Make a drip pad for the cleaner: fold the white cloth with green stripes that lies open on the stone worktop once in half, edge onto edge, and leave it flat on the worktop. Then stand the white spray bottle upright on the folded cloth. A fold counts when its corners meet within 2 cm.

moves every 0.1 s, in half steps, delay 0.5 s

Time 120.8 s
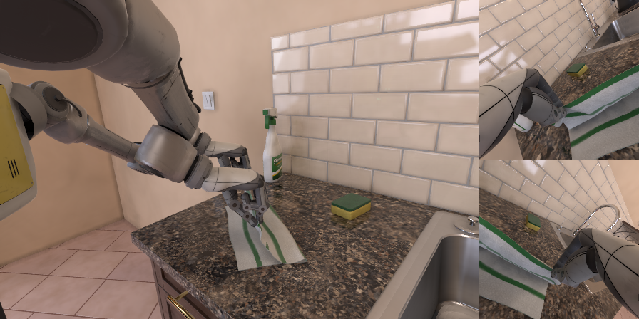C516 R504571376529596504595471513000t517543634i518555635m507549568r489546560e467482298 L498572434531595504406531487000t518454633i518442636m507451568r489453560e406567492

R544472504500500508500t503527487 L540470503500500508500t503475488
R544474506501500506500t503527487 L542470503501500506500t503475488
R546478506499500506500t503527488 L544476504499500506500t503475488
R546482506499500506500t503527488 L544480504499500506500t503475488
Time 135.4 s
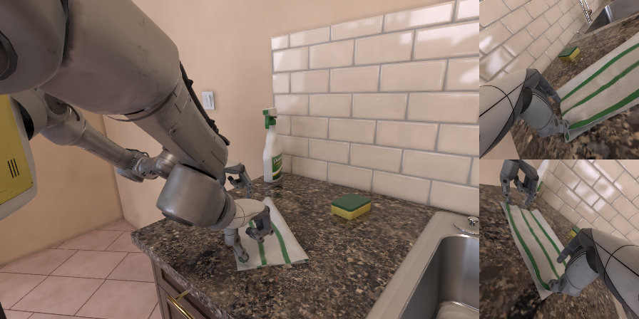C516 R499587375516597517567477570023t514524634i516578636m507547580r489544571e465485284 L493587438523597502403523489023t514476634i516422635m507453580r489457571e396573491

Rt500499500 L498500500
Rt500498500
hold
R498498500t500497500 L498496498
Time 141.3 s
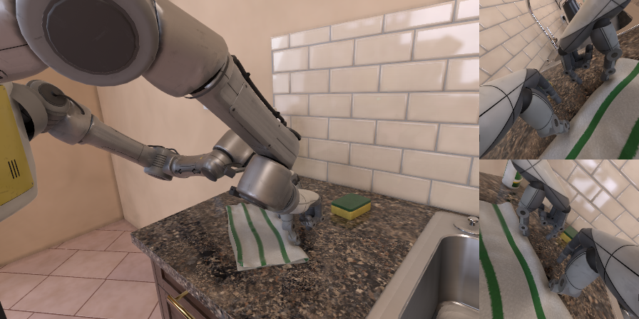C516 R529590390516597516568477570022t514524634i516578636m507547580r489544571e467485317 L527589414522597494406523525024t514477634i516422635m507453580r489457571e426568477

L493498533
L494498534
L494500536
Rt500497500 L492500535
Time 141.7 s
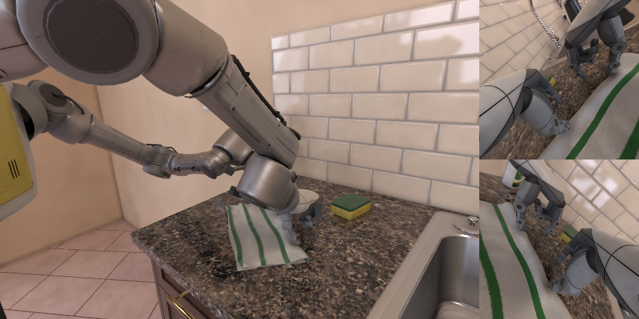C516 R529590390516597516568478570022t514524634i516578636m507547580r489544571e467485318 L526589419522597494406523525024t514477634i516422635m507453580r489457571e424567480

L490498537
L490498537
L492498535
L492496535
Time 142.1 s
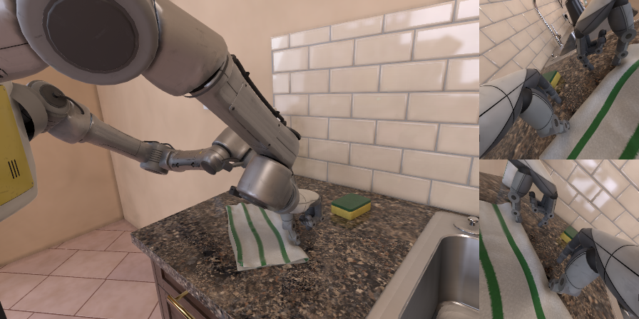C516 R530590390516597516568478570022t514524634i516578636m507547580r489544571e467485318 L525589427522597494406523526024t514477634i516422635m507453580r489457571e420565485

L492498535
L492498535
L492498535
Rt500497501 L493498533
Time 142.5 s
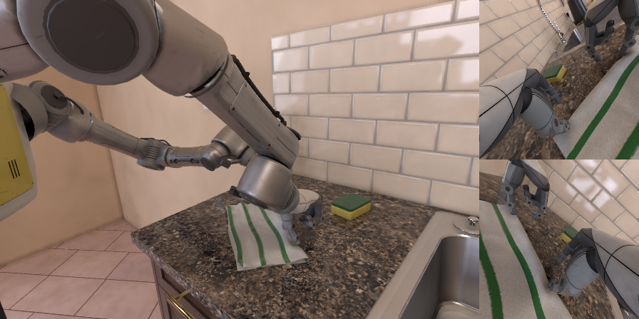C516 R530590390516597516568478570023t514524634i516578636m507547580r489544571e467485318 L523589435522597494406523526024t514477634i516422635m507453580r489457571e416563490

L491494531
L487486530e489474520
L483476531500496500500
Rt500496500 L478466532500488498500
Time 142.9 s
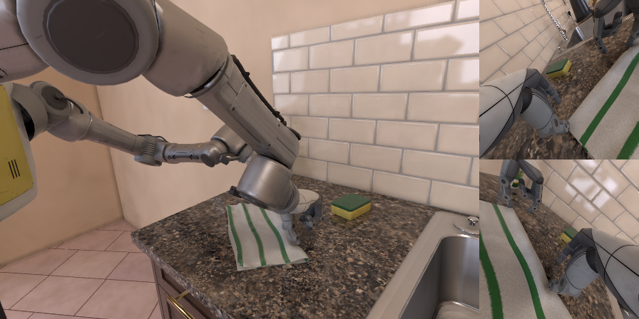C516 R530590390516597516568478570023t514524634i516578636m507547580r489544571e467485318 L522589443522597494406523526024t514477634i516422635m507453580r489457571e412560495

L480470524500486498500
L488482510
hold
hold
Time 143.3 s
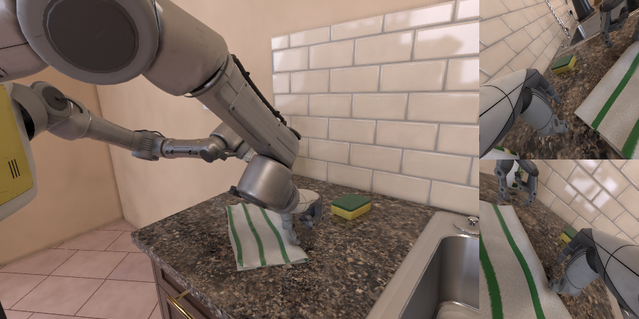C516 R530590390516597516568478570023t514524634i516578636m507547580r489544571e467485318 L520588450522597494406523526024t514477634i516422635m507453580r489457571e408556499

hold
L498498498
hold
L499498496
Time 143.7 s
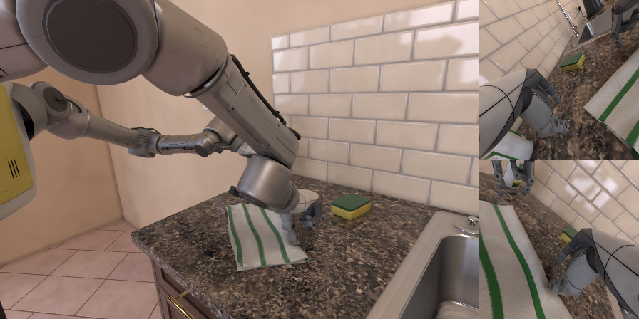C516 R529590390516597516568478570023t514523634i516578636m507547580r489544571e467485318 L517583454523597495405524519024t514477634i516422635m507453580r489457571e404554502

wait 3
R497498497 L498494498
R497490497e500494508 L498486498e502490498
R497476497e500480508 L498474498e502478498
R497460497t500501500e500466510 L496460499e502466498
R497450497t501502500e497456512 L496450499e504458499
R497446497e497454512 L497446497e504454499
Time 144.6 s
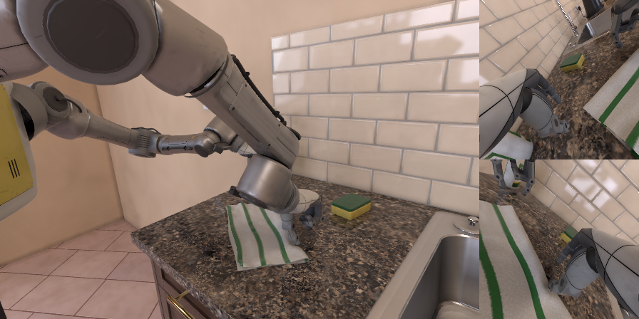C516 R529590390516597516568478570024t514523634i516578636m507547580r489544571e467485318 L517583454523597496405524519024t514477634i516422635m507453580r489457571e404554502

R497450497t500502500e497456512 L498450498e504456499
R497454497e499460512 L498454498e504458499
R496460499e499464512 L498458498e502460498
R497460497e499464512 L497460497e503462497
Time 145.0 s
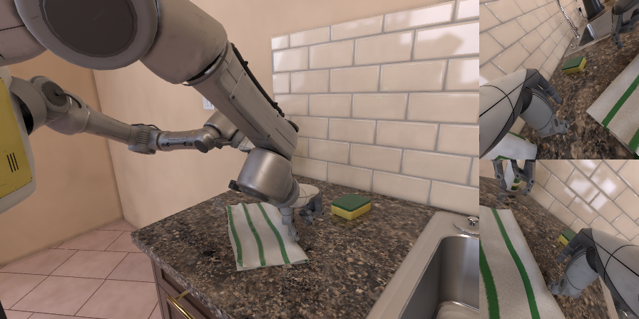C516 R530585390516597516568477570026t514520634i516578636m507547580r489544571e467480317 L518578454523597496405524519024t514477634i516422635m507453580r489457571e404549502

R497458497e499462512 L497458497e503460497
R497452497e500458510 L498452498e504456499
R497452497e500460510 L498452498e504456499
R497456497e500462510 L497456497e502460498
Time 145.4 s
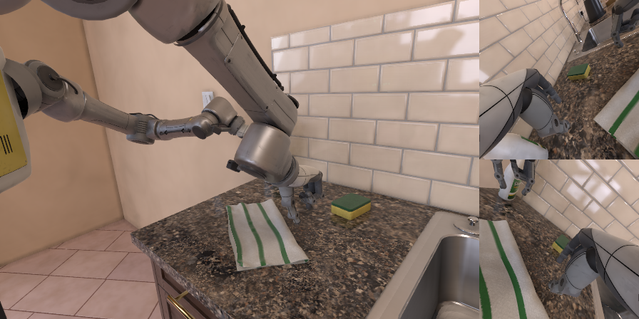C516 R529575390516597516568477570024t514523634i516578636m507547580r489544571e466470318 L517568454523597496405524519024t514477634i516422635m507453580r489457571e405540502

R497458497e499464512 L497458497e503462497
R497460497e499464512 L498458498e503462497
R497456497e499462512 L498454500e504458499
R497458497e500464510 L498456498e502460498
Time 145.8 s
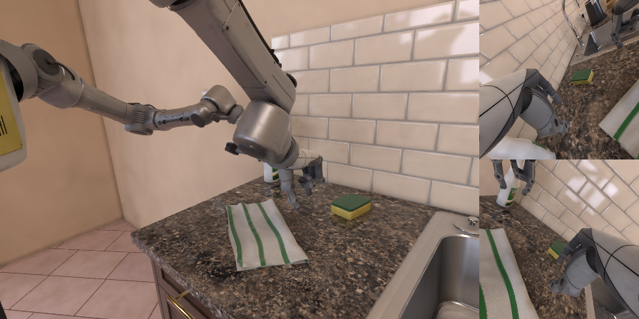C516 R529566390516597516568477570023t514523634i516578636m507547580r489544571e466461318 L517559454523597496405524519024t514477634i516422635m507453580r489457571e405530502

R497466497e502472509 L497466497e501464496
R497480497e502484509 L497480497e501476494
Re500498510
hold
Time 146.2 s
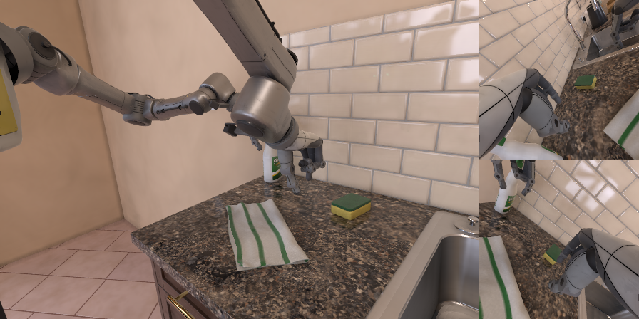C516 R530557390516597516568477570023t514523634i516578636m507547580r489544571e466452318 L517550454523597496405524519024t514477634i516422635m507453580r489457571e405522502

hold
hold
hold
Li500499500m500500501
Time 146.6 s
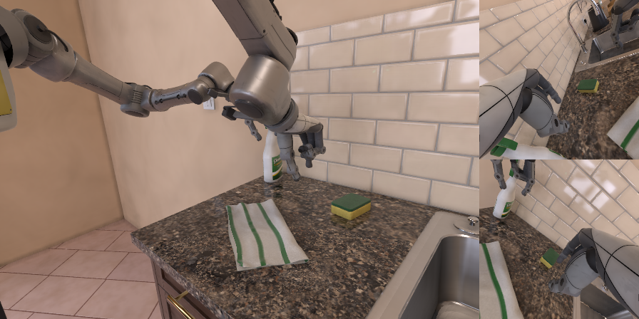C516 R530550390516597516568477570023t514523634i516578636m507547580r489544571e467445317 L517543454523597496405524519024t514477634i516422635m507453580r489457571e404514502

Lt499506501i501492502m499500507r500500503
Lt497517502i501480502m498494529r500501520
Lt496525500i503473500m497468548r498478550
Lt496525498i506479498m498445544r497441555
